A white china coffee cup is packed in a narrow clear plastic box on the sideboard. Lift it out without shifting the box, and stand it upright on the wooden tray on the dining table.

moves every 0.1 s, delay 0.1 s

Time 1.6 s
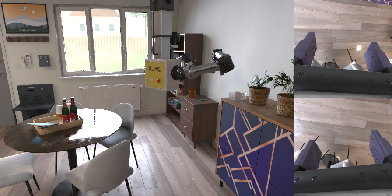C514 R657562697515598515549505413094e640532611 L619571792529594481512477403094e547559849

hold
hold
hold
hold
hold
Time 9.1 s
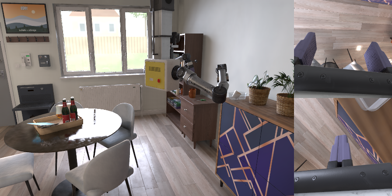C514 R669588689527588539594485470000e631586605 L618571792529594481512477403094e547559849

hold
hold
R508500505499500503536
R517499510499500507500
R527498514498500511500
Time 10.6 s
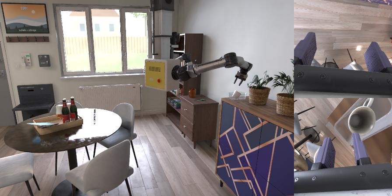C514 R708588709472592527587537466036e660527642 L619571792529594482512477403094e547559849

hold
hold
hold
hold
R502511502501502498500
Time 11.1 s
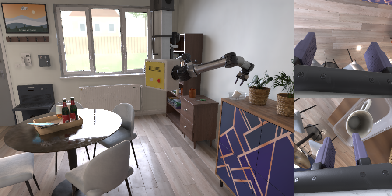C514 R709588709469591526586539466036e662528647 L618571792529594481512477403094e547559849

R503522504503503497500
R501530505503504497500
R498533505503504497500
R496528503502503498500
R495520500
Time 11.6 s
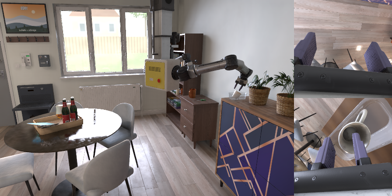C514 R709603712475591532585536462036e663533646 L618571792529594481512477403094e547559849

R494515500
R494513500e500499501
R496507500
hold
hold
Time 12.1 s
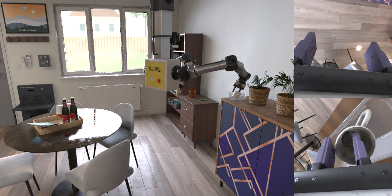C514 R707608712476591533585536462036e663533646 L618571792529594481512477403094e547559849

R499500500500500500464
R498500501
hold
R500498500
R500493500
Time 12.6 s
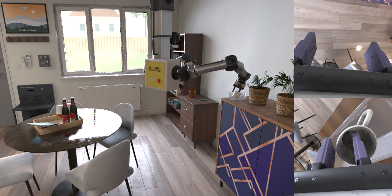C514 R707608712476591533585536462027e663533645 L618571792529594481512477403094e547559849

R500489499
R500486499
R500483500500500499500
R500474501500500497500
R499467499500500495500
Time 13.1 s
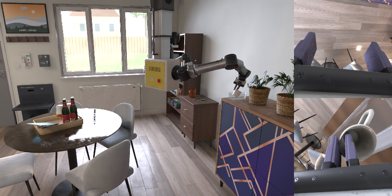C514 R706601712477592533586535462011e662531644 L618571792529594481512477403094e547559849

R497465495500500490500
R493469488499499485500
R483481477499499484500
R475494469500500485500e472525444
R475501471500500488500e476545447
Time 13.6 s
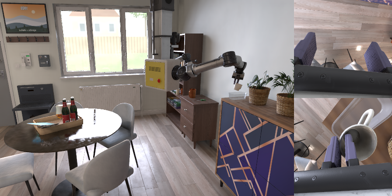C514 R702586704499595532592514462011e653524630 L619571792529594481512477403094e547559849

R480502476500499491500e481551460
R484501479500499492500e484564469
R484501480499499492500e488585481
R482503480499500491500e486588490
R481504477500500491500e480572494
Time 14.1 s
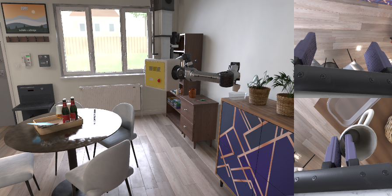C514 R690587690518592534593495464011e641568608 L618571792529594481512477403094e547559849

R482503476499500492500e478555495
R484501478499500492500e480539498
R490501486499501495500
R496501493
hold
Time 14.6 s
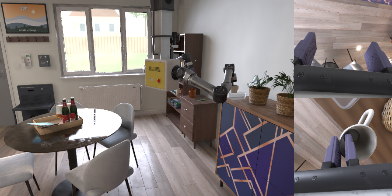C514 R684588682529590533591484463011e633587607 L618571792529594481512477403094e547559849

hold
hold
hold
hold
hold
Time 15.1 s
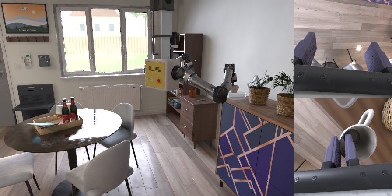C514 R684588681529590533592484463011e633587607 L618571792529594481512477403094e547559849

hold
hold
B499501500
B496503501
B490505503
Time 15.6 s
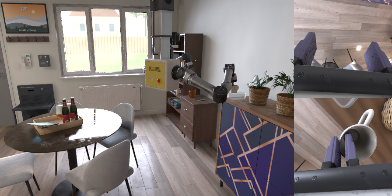C514 R683587682529590533592484463011e632587607 L618571792529594481512477403094e546559849

B485507505
R498500499 B480510506
B475513507
B471516508
B467519509
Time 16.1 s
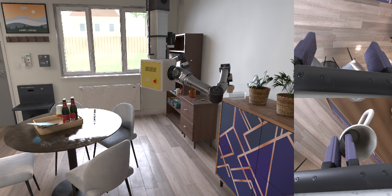C514 R673587682528590533592484465011e625586606 L605571791529594482514477404094e534559847

B462521511
B458523512
B456525513
B452528514
B449531515
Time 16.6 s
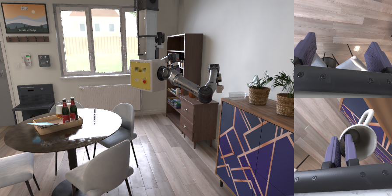C514 R649587683526590535594484469011e606586605 L576571790530594483519477404094e505559843

B447533516
B445535516
B443537517
B442538517
B442540518
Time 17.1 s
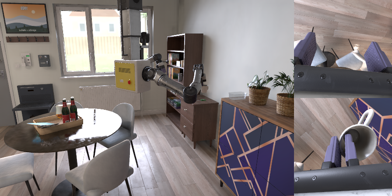C514 R611588686524590536596485476011e571586605 L532571786531594485525477406094e453559833

B441542518
B441543518
B441544518
B442544518
B444544518
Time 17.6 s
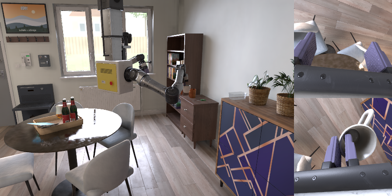C514 R572588688521590538597485482011e538586604 L486571783532594488532477408094e404559824

B446544518
B448544518
B450544517
B452542516
B455540515
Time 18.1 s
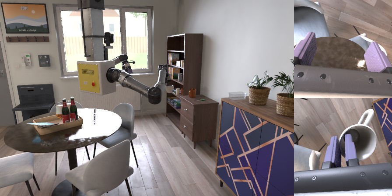C514 R536588690519590539598485489011e507586604 L443571779533594490538477410094e359559815

B458539514
B461537513
B465535513
B469532512
B472528510
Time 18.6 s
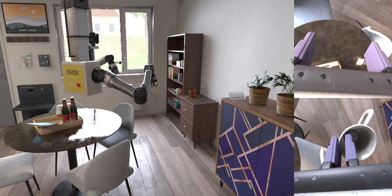C514 R509588692517590540599485493011e487586605 L412571776533594491542477412094e330559809

B475525508
B479522507
B483518507
B487514505
B491510503
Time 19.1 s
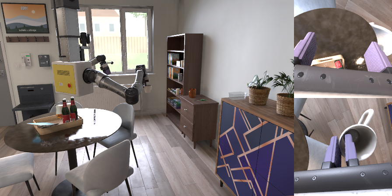C514 R492588693516590541599485496011e471587605 L393571774533594492544477413094e308559804

B495506502
B498503501
B497503501
B494506502
B490511504
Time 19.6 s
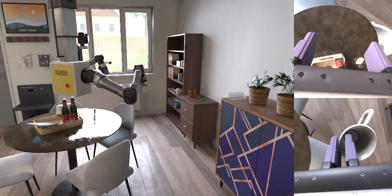C514 R489587693516590541599484497011e467587605 L389571774534594493545477414094e302559803

B486515505
B482520507
B479524508
B475528509
B473531510
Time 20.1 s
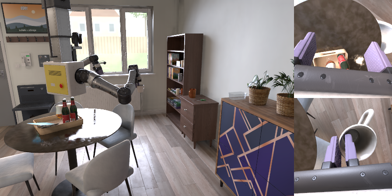C514 R472587694514590541599484500011e453586605 L370571772534594494547477415094e282559798

B470535511
B467538513
B465542514
B464545514
B462548515
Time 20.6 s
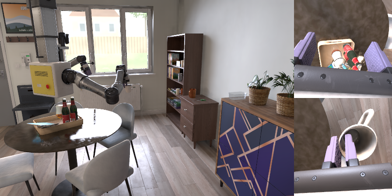C514 R446588695512590542599484504011e434586606 L341571769534594495551477417094e256559792

B461551516
B460554517
B459555517
B458557517
B459559517
